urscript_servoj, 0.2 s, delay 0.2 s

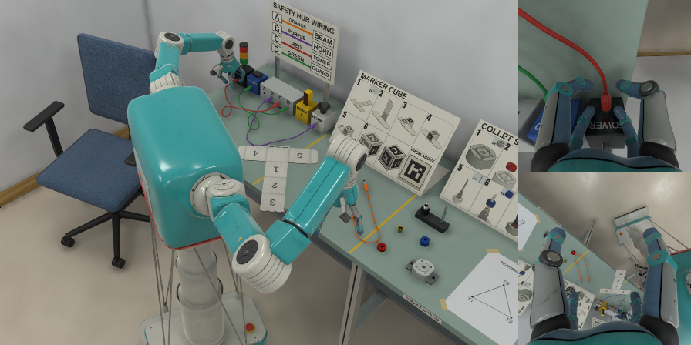R joints 91 116 -54 114 130 -109 -83, 265 -438 414, 5 13 -99, -42 90 10, 126, tips 0 -73 123, 72 0 123, 0 72 123, -72 0 123. L joints 27 86 -46 61 97 -60 -43, 398 724 42, 19 8 -98, -91 40 -14, 47, tips 0 30 123, 30 0 123, 0 -30 123, -29 0 123. Torso joints 502. Base. Camera -242 -1235 1403, 27 68 -68, 93 -36 0
servoj([1.5844, 2.0184, -0.9431, 1.9907, 2.2672, -1.9031, -1.4516]) # right
rq_move(0) # right
set_thumb([0.000, -0.073, 0.123]) # right
set_index([0.072, 0.000, 0.123]) # right
set_middle([0.000, 0.072, 0.123]) # right
set_ring([-0.072, 0.000, 0.123]) # right
servoj([0.4762, 1.4930, -0.7961, 1.0632, 1.6982, -1.0386, -0.7542]) # left
rq_move(161) # left
set_thumb([0.000, 0.030, 0.123]) # left
set_index([0.030, 0.000, 0.123]) # left
set_middle([0.000, -0.030, 0.123]) # left
set_ring([-0.029, 0.000, 0.123]) # left
set_torso([0.502])
set_base([0.000, 0.000, 0.0000])

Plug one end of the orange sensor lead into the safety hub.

servoj([1.5841, 2.0173, -0.9433, 1.9899, 2.2666, -1.9031, -1.4516]) # right
servoj([0.4196, 1.6940, -0.7606, 1.4538, 1.6883, -1.0315, -0.4769]) # left
set_middle([0.000, -0.031, 0.123]) # left
set_ring([-0.031, 0.000, 0.123]) # left
set_base([0.000, 0.000, 0.0001])
